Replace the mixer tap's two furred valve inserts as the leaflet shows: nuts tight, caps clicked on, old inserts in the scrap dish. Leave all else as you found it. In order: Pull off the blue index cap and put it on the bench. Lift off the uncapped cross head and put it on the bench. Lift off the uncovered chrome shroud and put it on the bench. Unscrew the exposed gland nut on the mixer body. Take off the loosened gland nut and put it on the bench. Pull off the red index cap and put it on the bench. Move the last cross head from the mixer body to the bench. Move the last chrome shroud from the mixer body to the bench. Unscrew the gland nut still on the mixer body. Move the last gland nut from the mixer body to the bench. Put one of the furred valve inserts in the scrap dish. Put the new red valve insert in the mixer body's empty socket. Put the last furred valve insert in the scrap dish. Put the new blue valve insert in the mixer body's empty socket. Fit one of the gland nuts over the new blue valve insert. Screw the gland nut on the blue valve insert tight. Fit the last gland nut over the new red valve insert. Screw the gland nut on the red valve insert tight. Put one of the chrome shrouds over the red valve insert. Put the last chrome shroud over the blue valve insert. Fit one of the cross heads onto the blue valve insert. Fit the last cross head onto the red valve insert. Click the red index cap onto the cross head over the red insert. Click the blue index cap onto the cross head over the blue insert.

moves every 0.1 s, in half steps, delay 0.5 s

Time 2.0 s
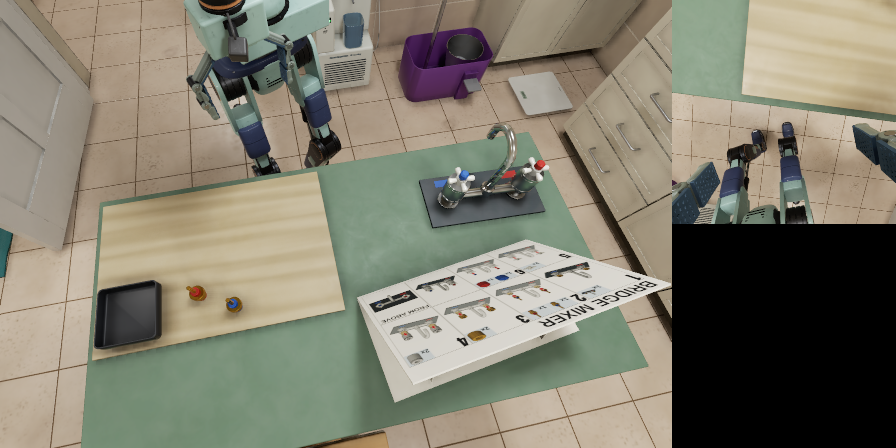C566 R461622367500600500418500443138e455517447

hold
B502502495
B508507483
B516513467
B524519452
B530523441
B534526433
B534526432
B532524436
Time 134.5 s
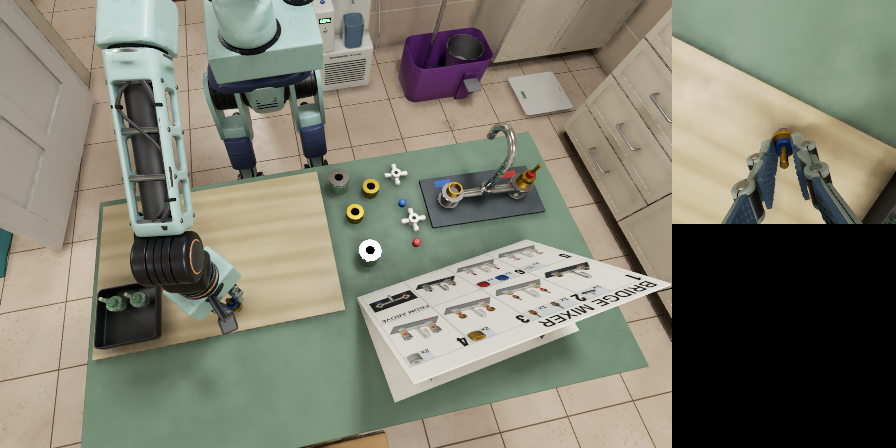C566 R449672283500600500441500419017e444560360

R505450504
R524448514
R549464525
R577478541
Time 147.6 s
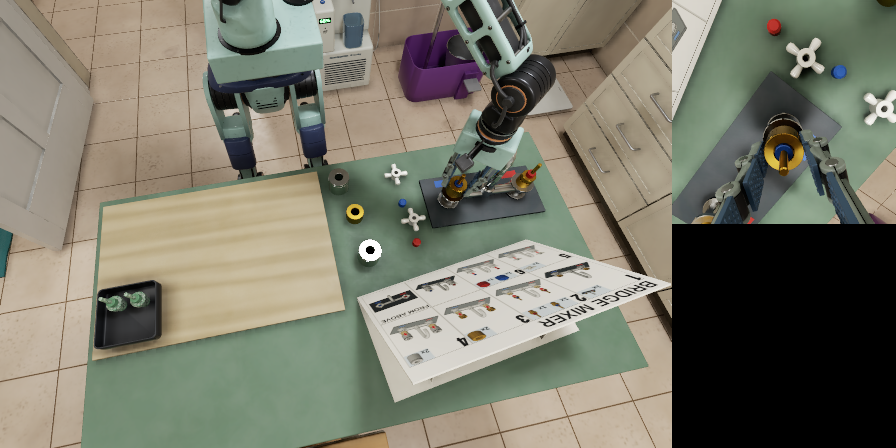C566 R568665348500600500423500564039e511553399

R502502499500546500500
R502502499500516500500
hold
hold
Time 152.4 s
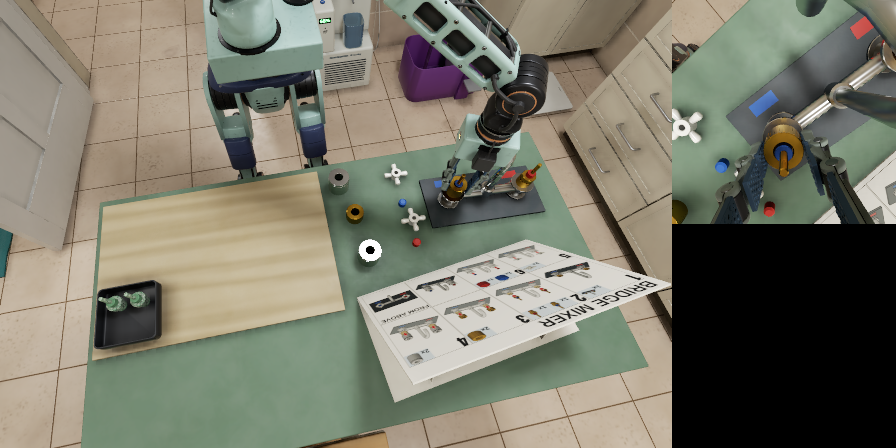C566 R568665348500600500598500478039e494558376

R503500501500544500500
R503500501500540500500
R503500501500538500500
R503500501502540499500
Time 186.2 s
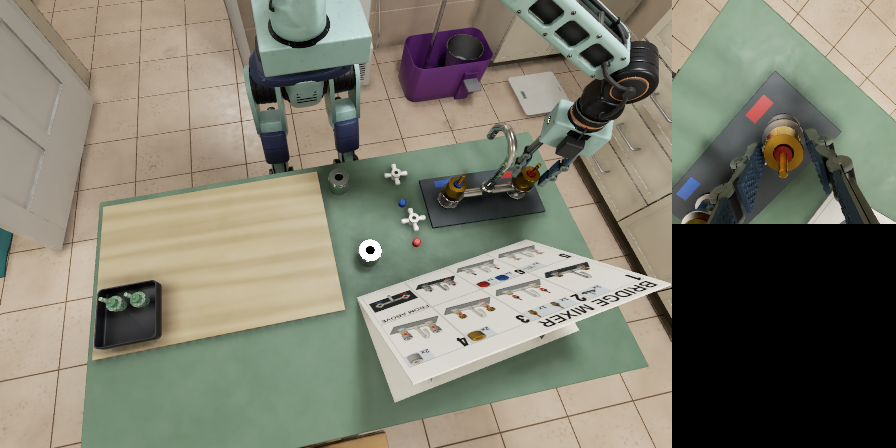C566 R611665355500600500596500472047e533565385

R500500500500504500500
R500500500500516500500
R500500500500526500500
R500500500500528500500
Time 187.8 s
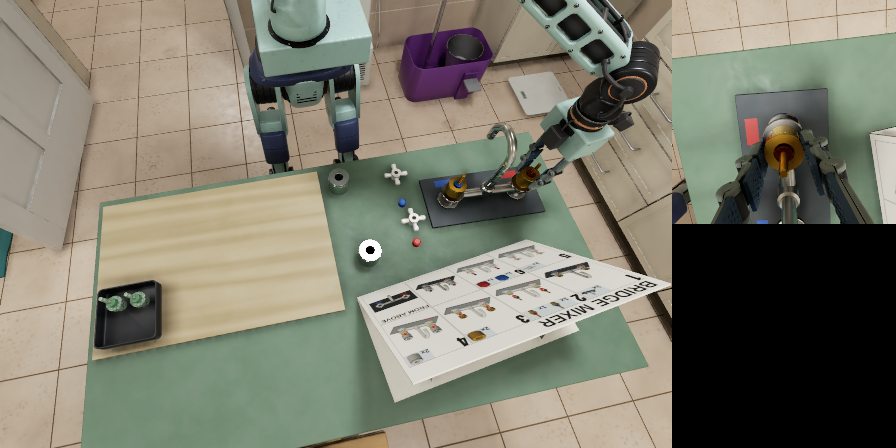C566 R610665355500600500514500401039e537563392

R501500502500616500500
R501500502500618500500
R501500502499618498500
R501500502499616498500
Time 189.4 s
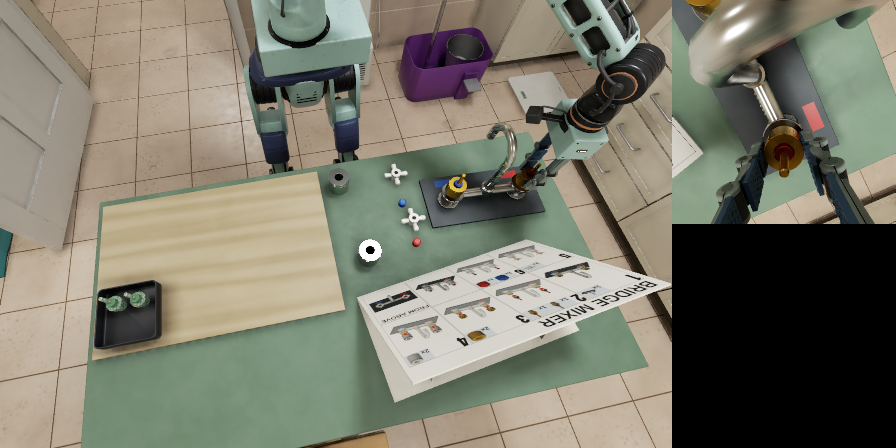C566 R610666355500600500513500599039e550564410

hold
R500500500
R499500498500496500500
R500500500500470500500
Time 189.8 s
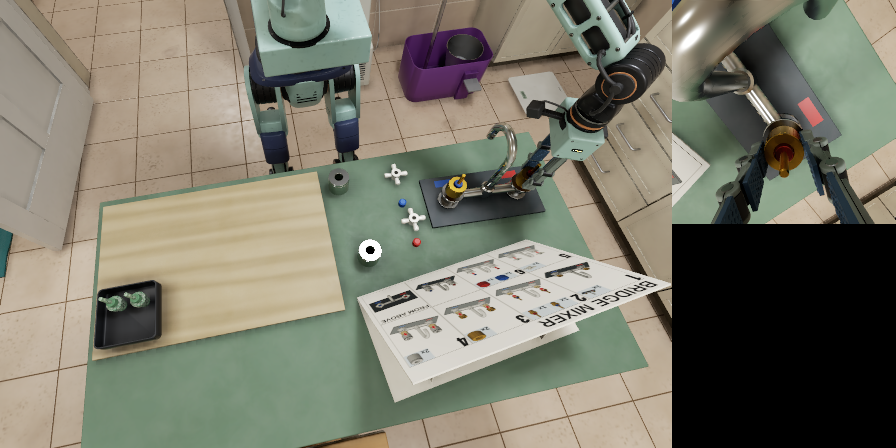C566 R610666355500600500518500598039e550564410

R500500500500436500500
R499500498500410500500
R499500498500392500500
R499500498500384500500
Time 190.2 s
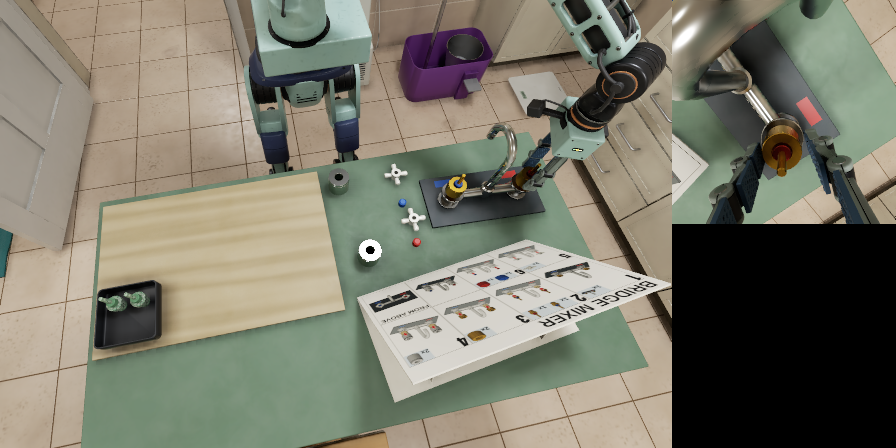C566 R611666355500600500516500599048e550564410

R500500500500384500500
R500500500500384500500
R500500500500384500500
R500500500500384500500
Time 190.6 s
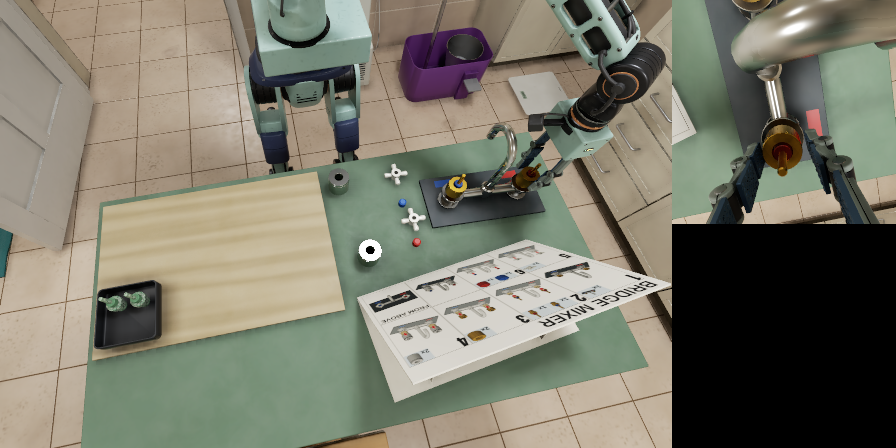C566 R610666355500600500454499589048e547563407

R500500500500382500500
R500500500500382500500
R499500498500382500500
R499500498500382500500
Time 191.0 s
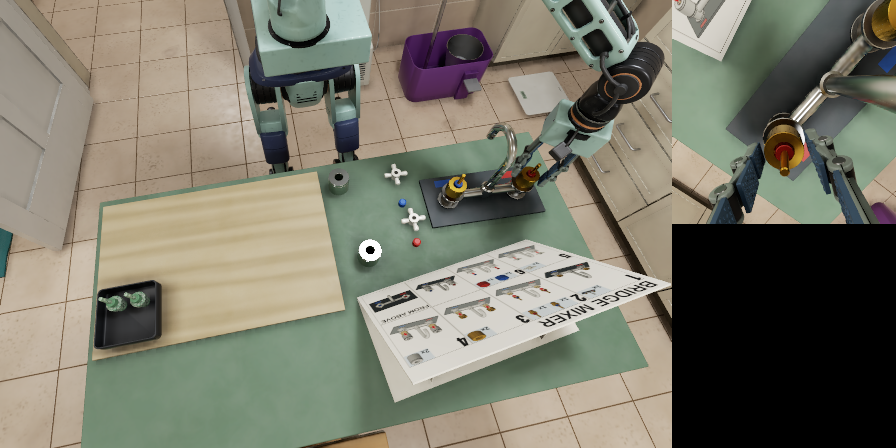C566 R611666355500600500402500521048e544562402

R500502500500384500500
R498502501501382502500
R498500501501382502500
R500500500500384500500
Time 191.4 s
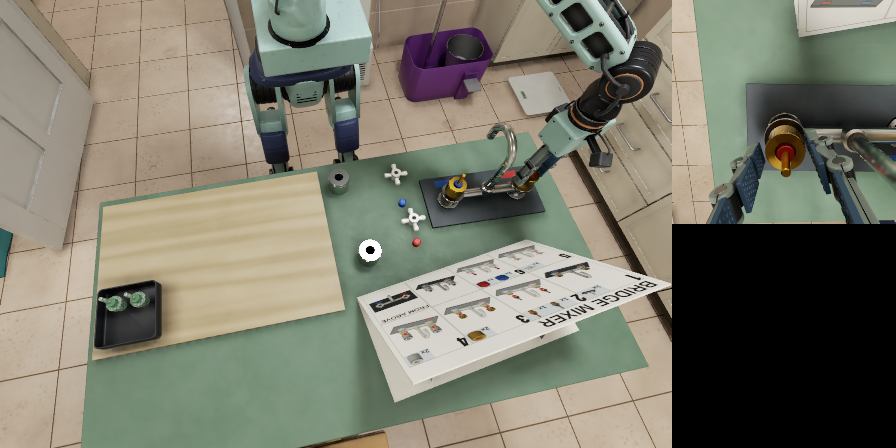C566 R611666355500600500422500437048e541562397

R500500500500382500500
R500500500500384500500
R502500499500386500500
R500500500500414500500
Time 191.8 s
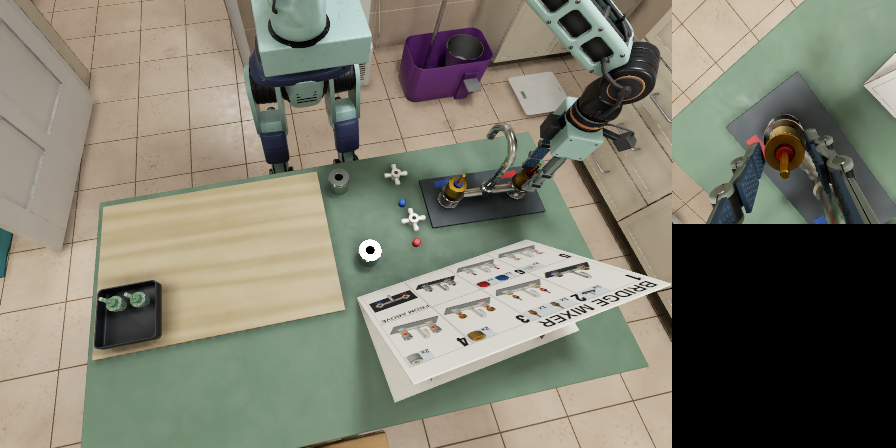C566 R610666355500600500500500400048e538563392

R500500500500450500500
R500500500500468500500
R500500500500472500500
R500500500500472500500
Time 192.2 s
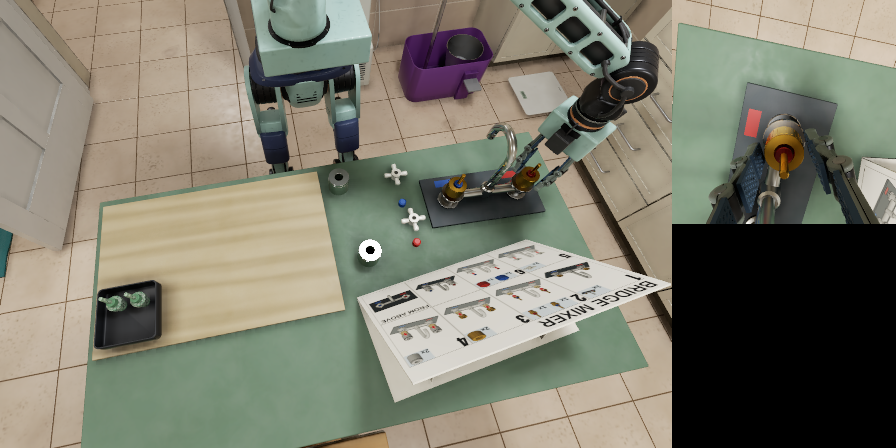C566 R611666355500600500578500437048e535564387

R500500500500474500479
R500500500500482500500
hold
hold
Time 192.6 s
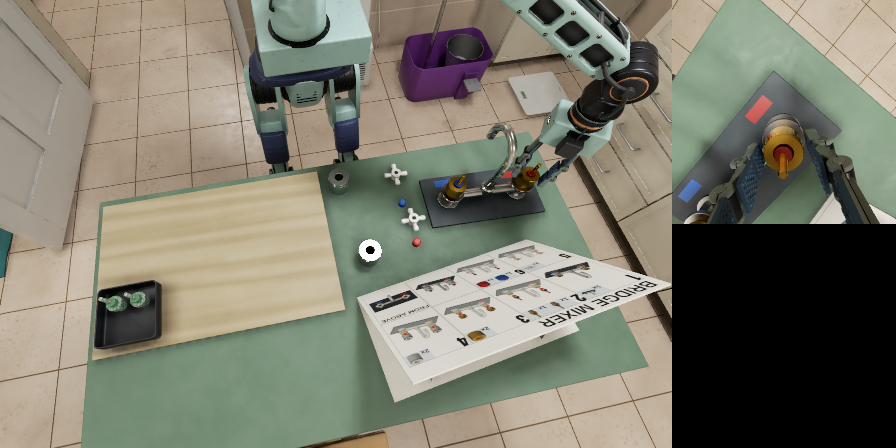C566 R611666355500600500593500464048e534565386

hold
hold
hold
R500502500500510500500
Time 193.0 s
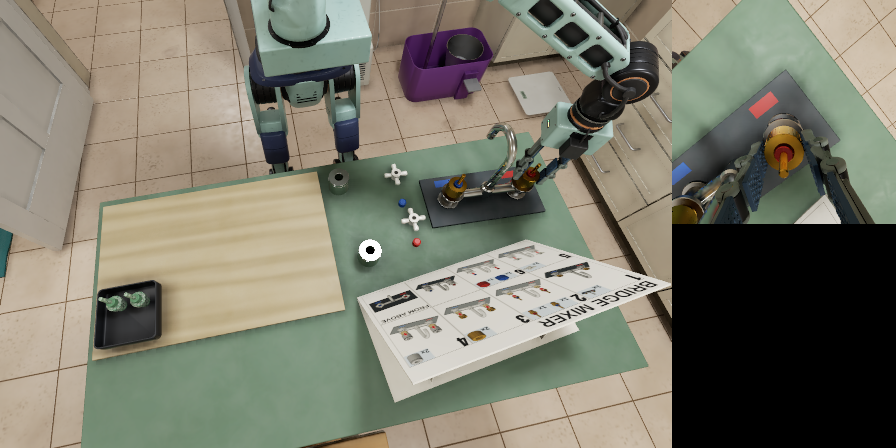C566 R610666355500600500597500477040e533566385

R500502500500522500500
R500502500500528500500
R500502500500528500500
R500502500500528500500
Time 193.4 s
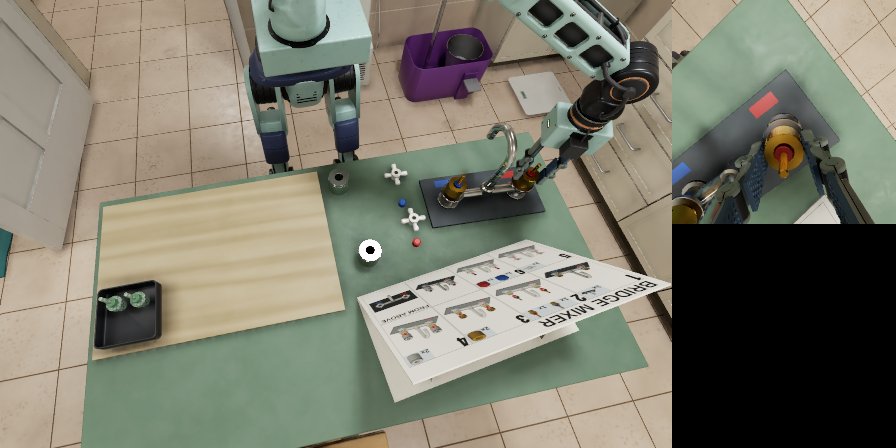C566 R610666355500600500597500477039e533566385

R500502500500530500500
R500502500500558500500
R500502500500594500500
R501502502500614500500
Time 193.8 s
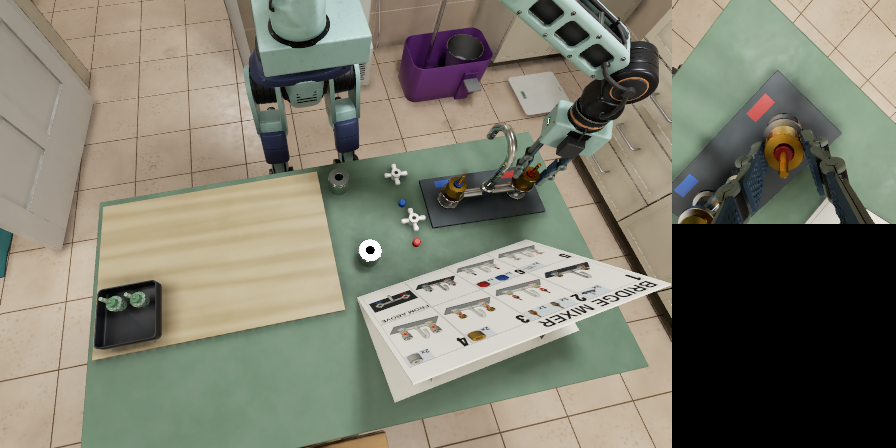C566 R610666355500600500591500459039e534565386

R501502502500616500500
R501502502500618500500
R501502502500616500500
R501500502500590500500
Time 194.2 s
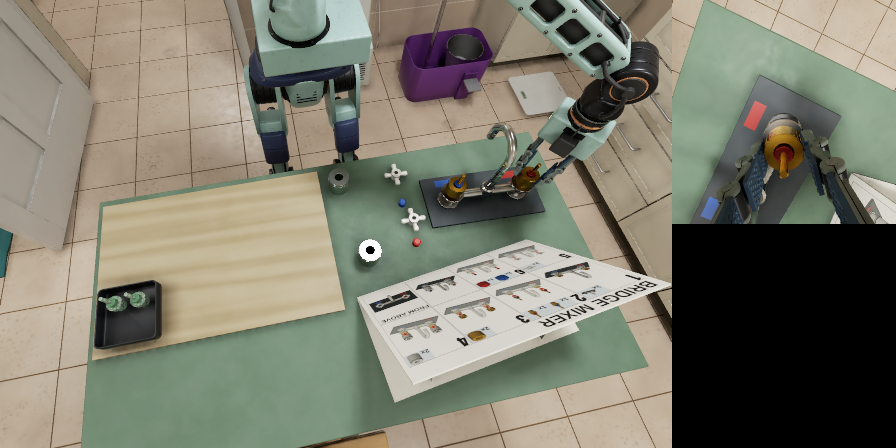C566 R610666355500600500564500423039e535564389

R501500502500560500500
R501500502500544500500
R501500502500540500500
R501500502500538500500
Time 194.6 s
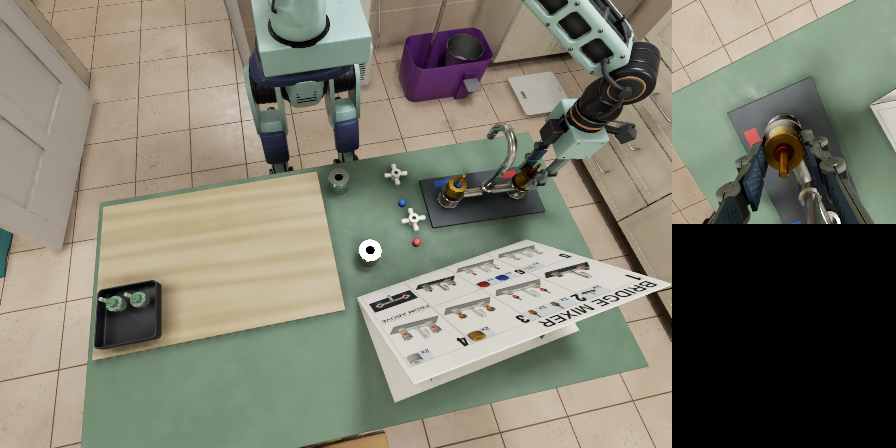C566 R610666355500600500481500402039e538562393

R501500502500540500500
R501500502500566500500
R501500502500596500500
R501500502500612500500
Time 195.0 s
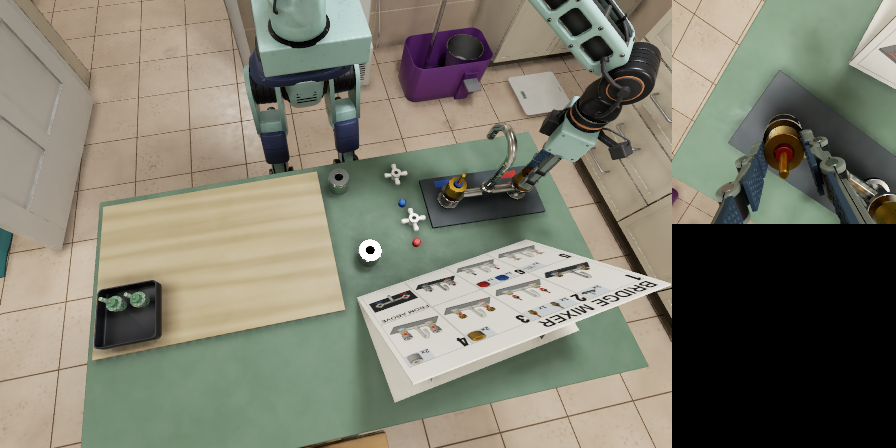C566 R610666355500600500445500416039e540562395

R501500502500618500500
R501500502500618500500
R501500502500620500500
R501500502500616500500
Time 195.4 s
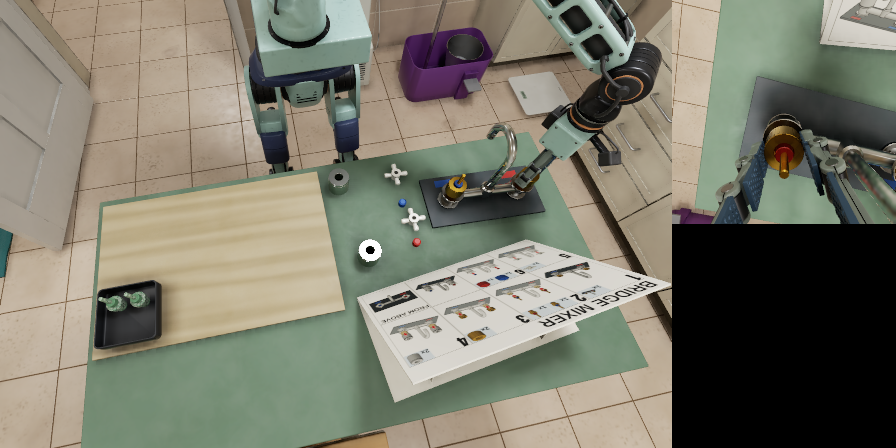C566 R610666355500600500412500453039e542562398

R501500502500616500500
R501500502500618500500
R501500502500618500500
R501500502500608500500
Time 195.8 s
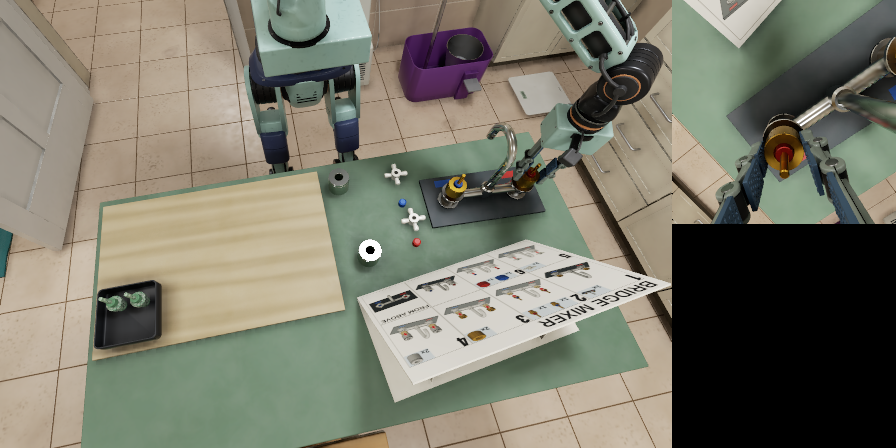C566 R610666355500600500408500540039e545562403

R501500502500592500500
R501500502500558500500
hold
hold
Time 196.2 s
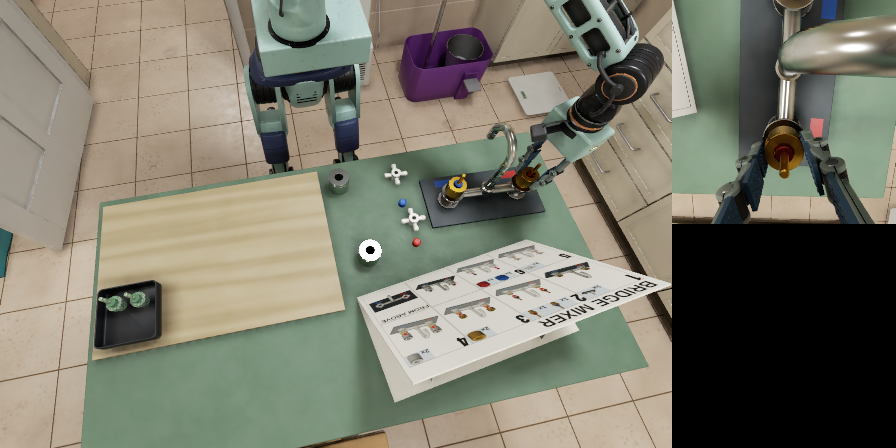C566 R610666355500600500472500596039e548563408

R501500502500500500514
R501500502500500500509
hold
hold
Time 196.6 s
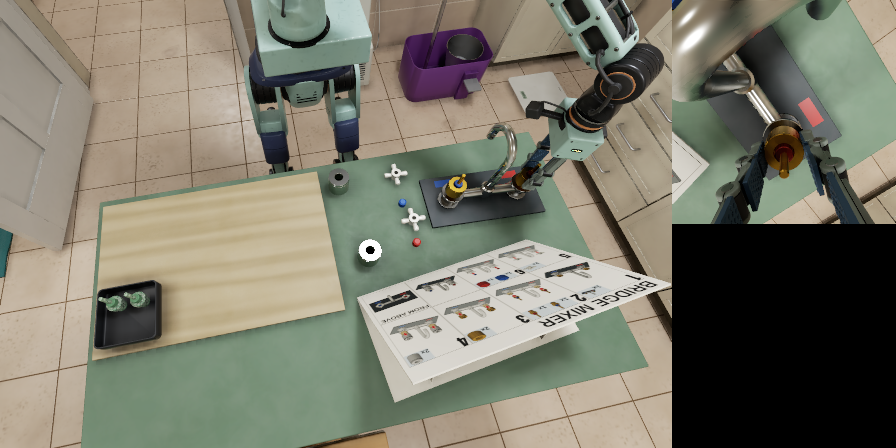C566 R610666355500600500517500598039e550564410

R500500500500496500500
R500500500500470500500
R500500500500436500500
R499500498500408500500
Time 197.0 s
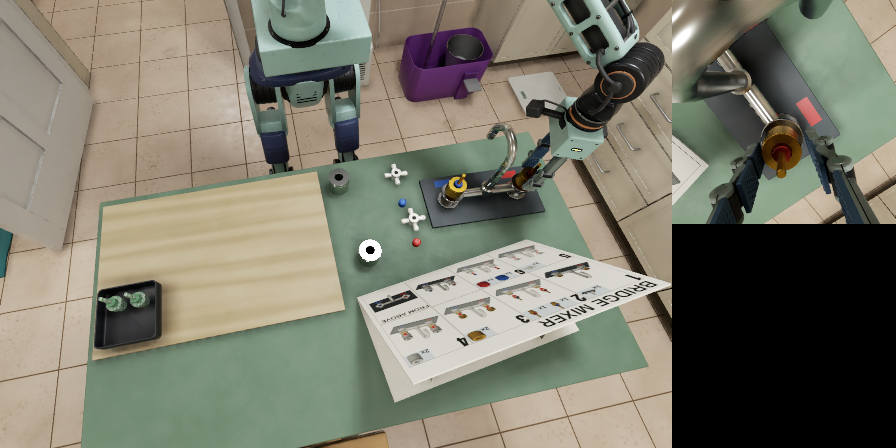C566 R610666356500600500518500598048e550564411

R499500498500392500500
R499500498498386501500
R500500500498382501500
R501500502500380500500
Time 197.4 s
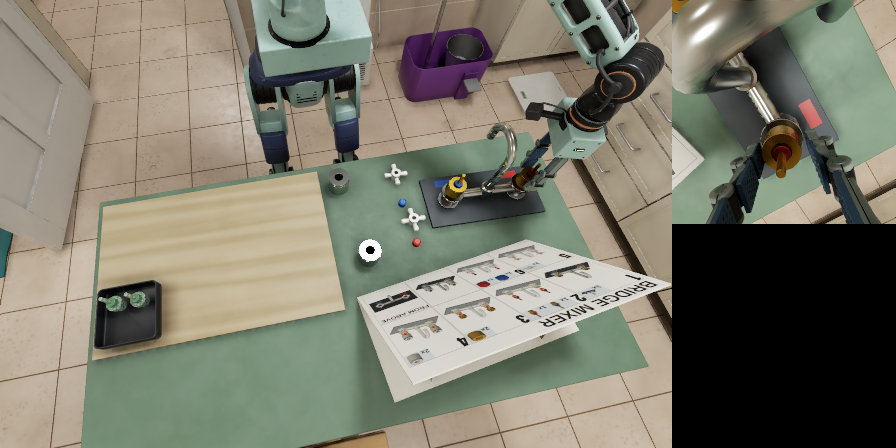C566 R610666356500600500494500600048e549563409

R499500498500382500500
R499500498500382500500
R500500500501384502500
R500500500501384502500
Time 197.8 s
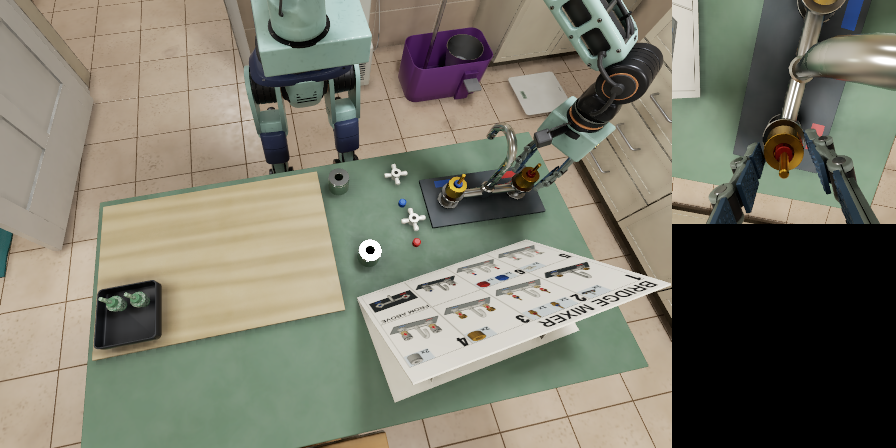C566 R610666356500600500421500561048e546562405

R500502500500382500500
R500500500500382500500
R500500500500382500500
R500500500500380500500
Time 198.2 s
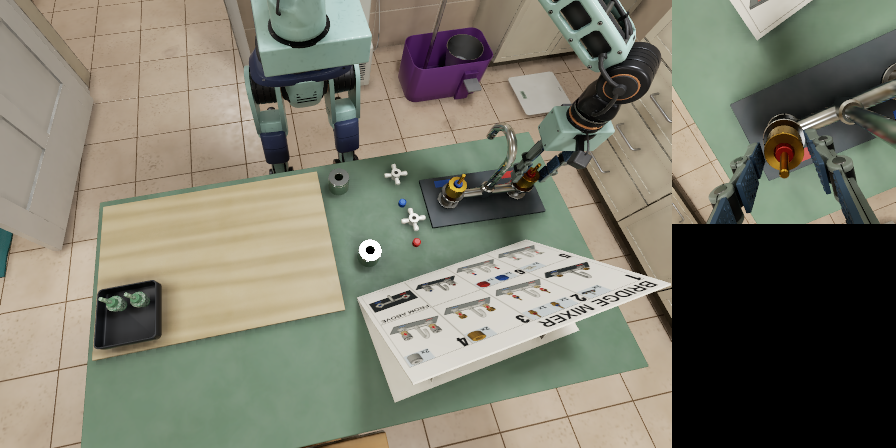C566 R610666355500600500403500478048e543562400

R500500500500382500500
R500500500500384500500
R500500500500384500500
R500500500501382502500
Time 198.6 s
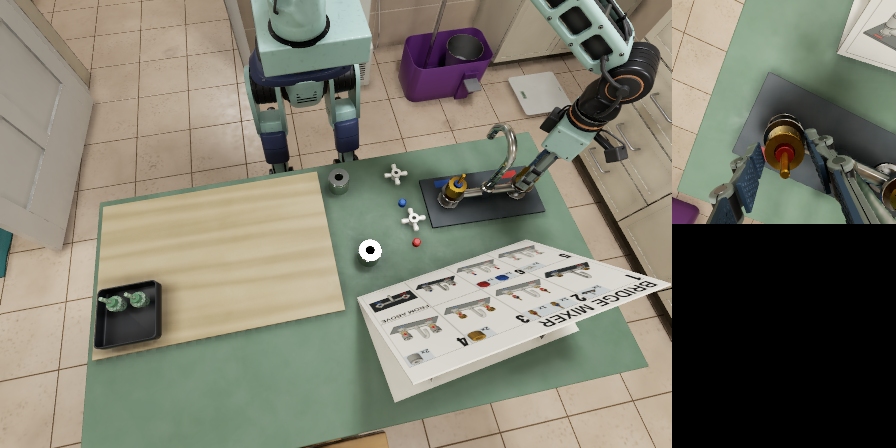C566 R610666355500600500456500410048e539562395

R500500500501384502500
R500502500500394500500
R499500498499408498479
R500500500500442500500
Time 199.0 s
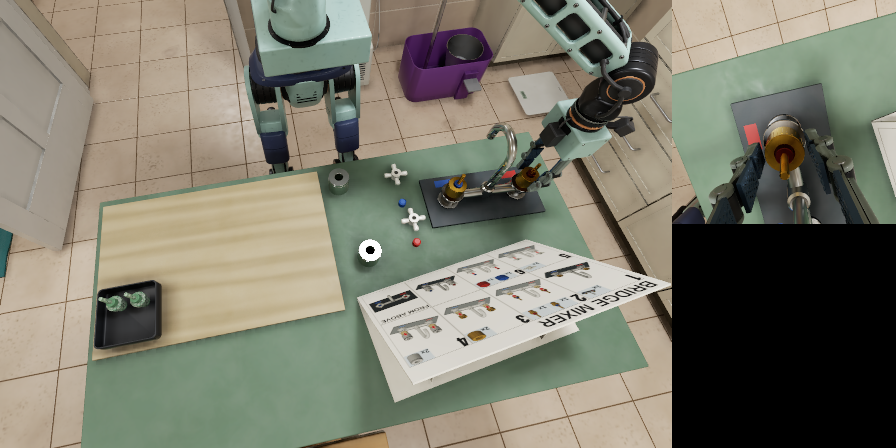C566 R611666355500600500543500410048e536563390

hold
hold
hold
hold
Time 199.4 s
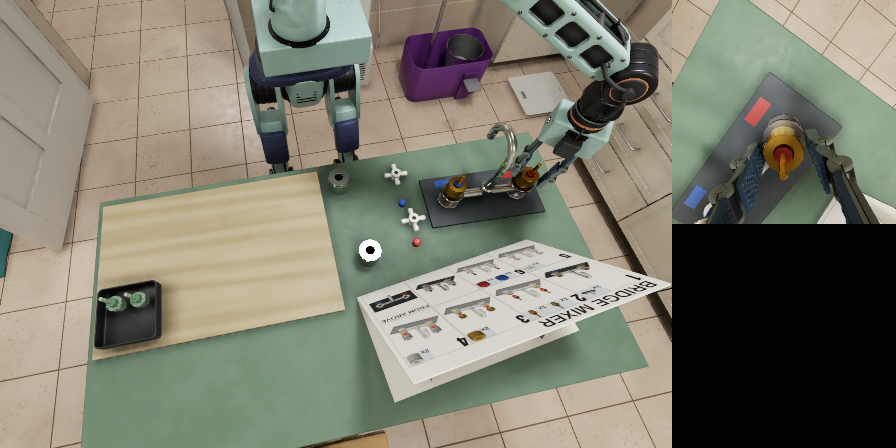C566 R610666355500600500595500468045e533565386

hold
hold
hold
hold
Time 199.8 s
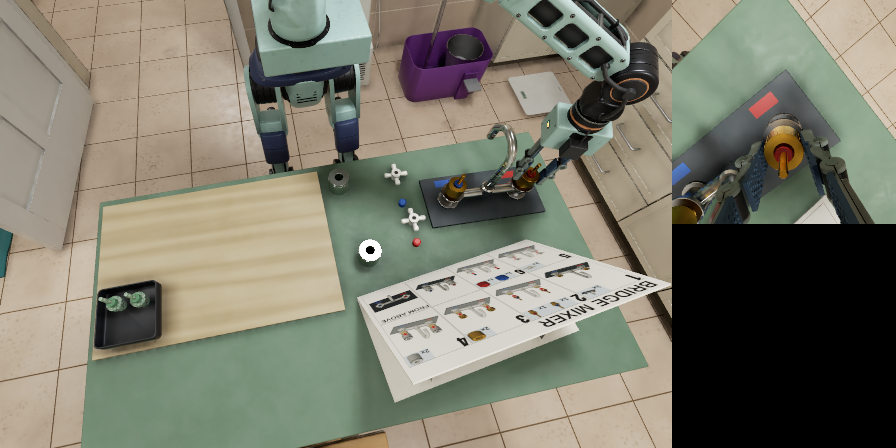C566 R610666355500600500597500477039e533566385

hold
R501502502
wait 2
R501502502500532500500
R501502502500568500500
R501502502500590500500
R501502502500604500500
R501502502500608500500
R501502502500610500500
R501502502500610500500
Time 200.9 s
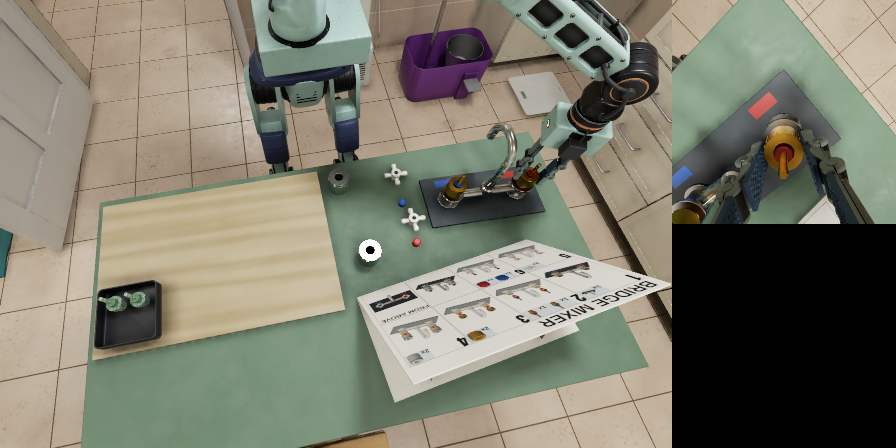C566 R610666355500600500592500461039e534565386

R501502502500608500500
R501502502500610500500
R501502502500612500500
R501502502500610500500
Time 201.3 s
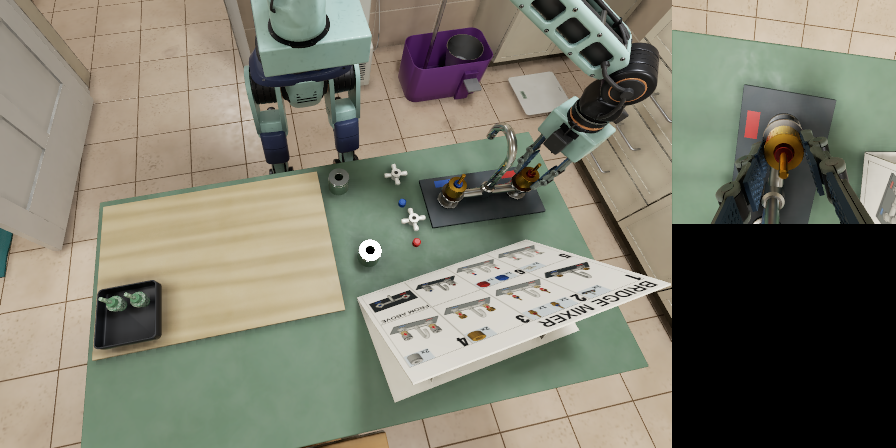C566 R610666355500600500539501408039e537563391

R503502501500610500500
R503502501500610500500
R503502501500608500500
R501502502500608500500
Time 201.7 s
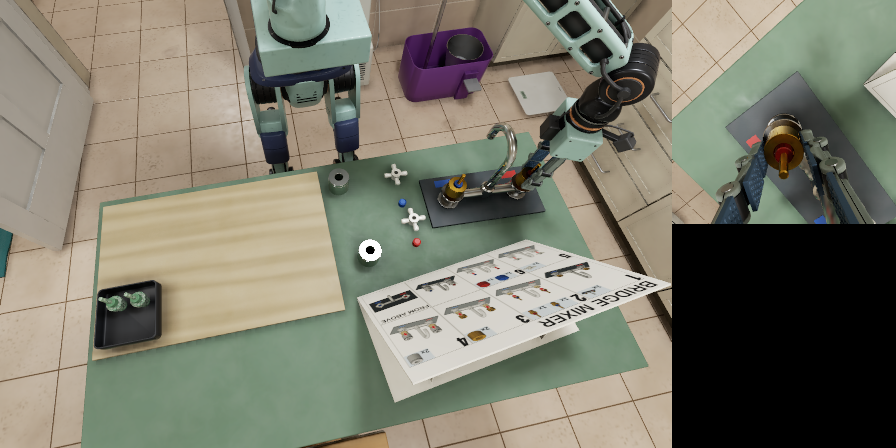C566 R610666355500600500458500409039e540562395

R502502503500608500500
R502502503500610500500
R502502503500606500500
R504502502500596500500
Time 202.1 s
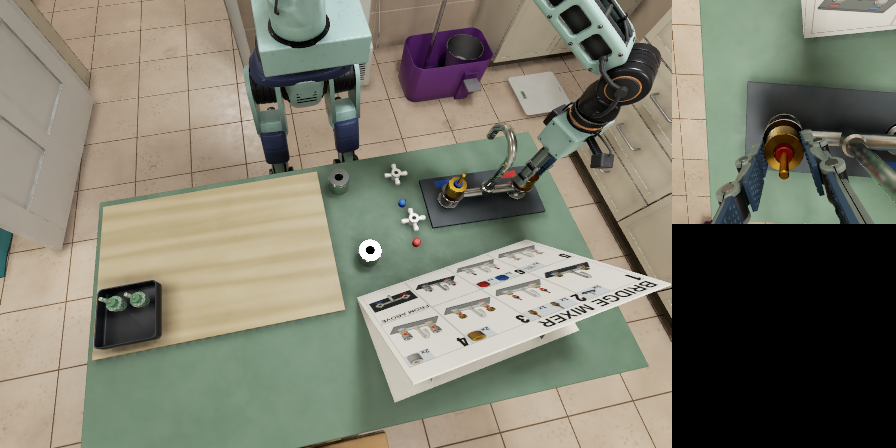C566 R610666355500600500405500470039e543562400

R504502502500580500500
R502502503500556500500
R502502503500538500500
R501502502500526500500
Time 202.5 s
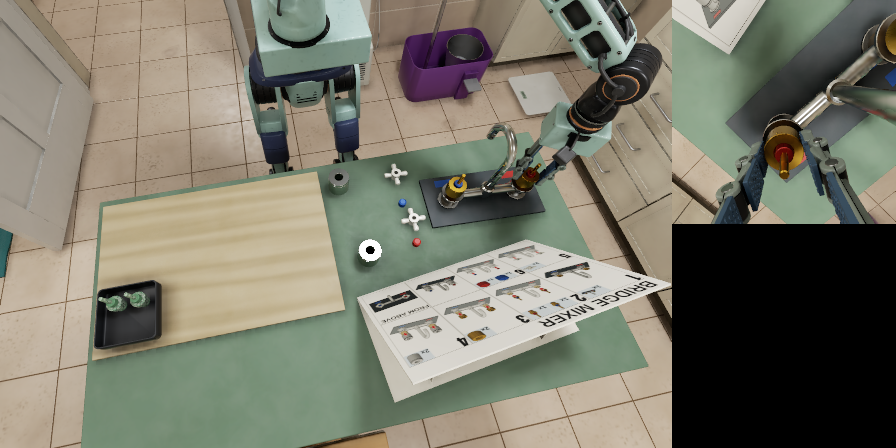C566 R610666355500600500413500549039e546562404

R501502502500524500500
R501502502500526500500
R498502501500526500500
R498502501502526499500
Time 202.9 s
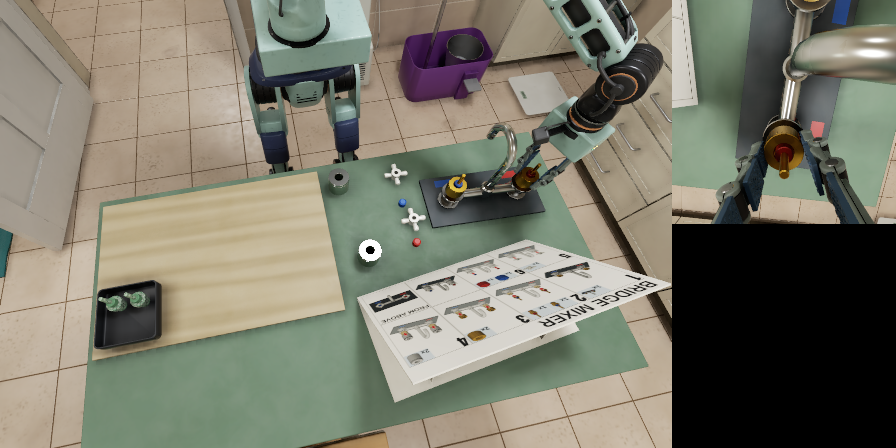C566 R610666355500600500450500586039e548563407

R498502501502526499500
R498502501501526502500
R497502502501526502500
R497502502500522500500
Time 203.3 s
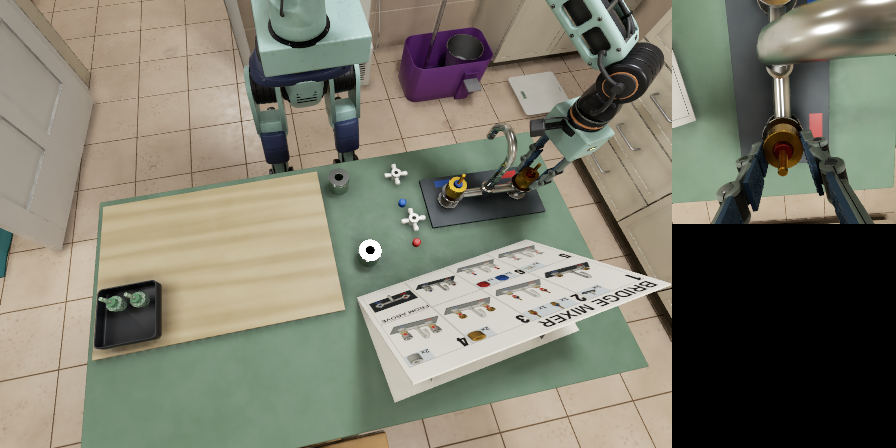C566 R611666355500600500467500594038e548563408

R497502502500516500500
R500500500500496500500
hold
hold
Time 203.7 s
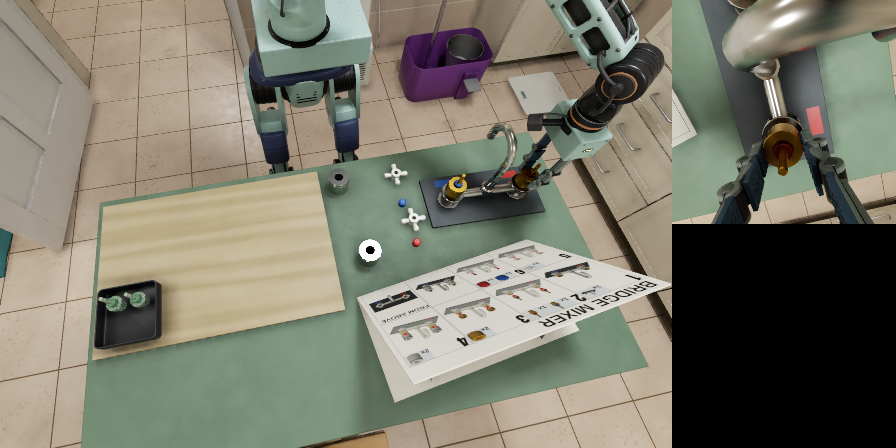C566 R611666355500600500483500599038e549563409

hold
hold
R498500501500498500515
R498500501500498500513
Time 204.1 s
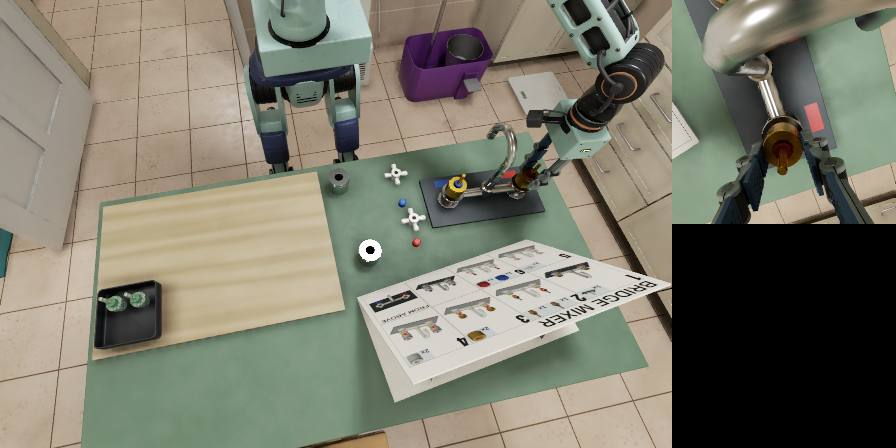C566 R611666355501600500487500599038e549563409

hold
hold
hold
hold
hold
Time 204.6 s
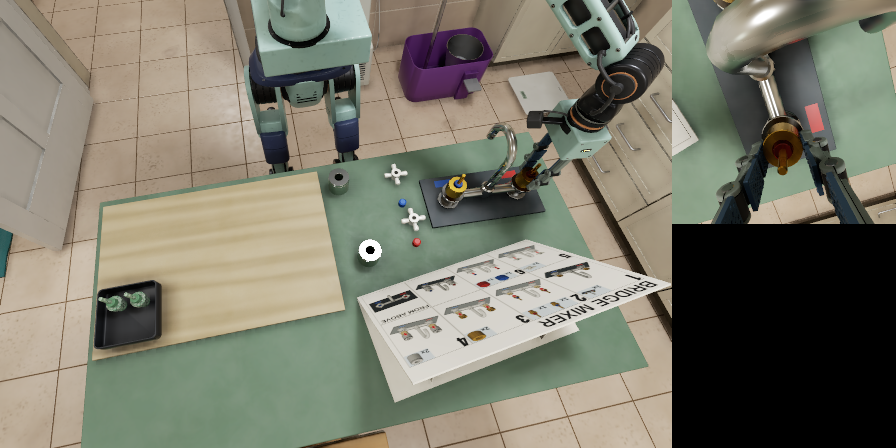C566 R611666355501600500486500599046e549563409

hold
R499498498
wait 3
R500474500501500502500
R500446500501498502500
R500414500500492500500
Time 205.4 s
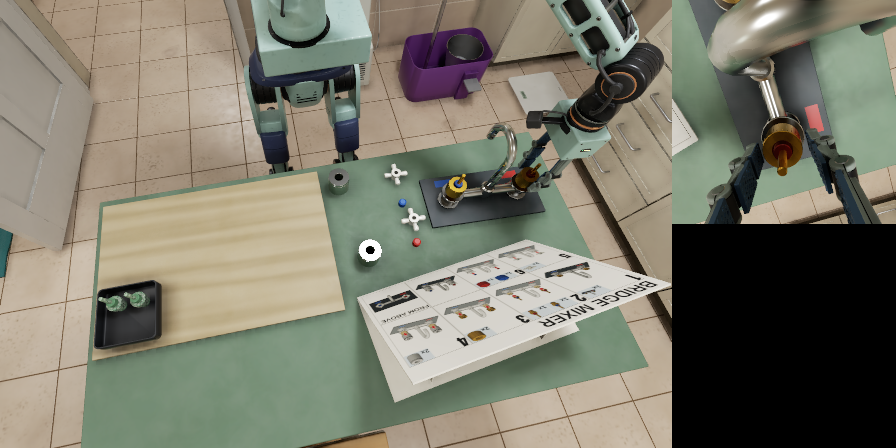C566 R611666355501600500486500599051e549563409

R497396495500482500512
R491396477500464500500
R484412456501450502500
R473448437501444502500
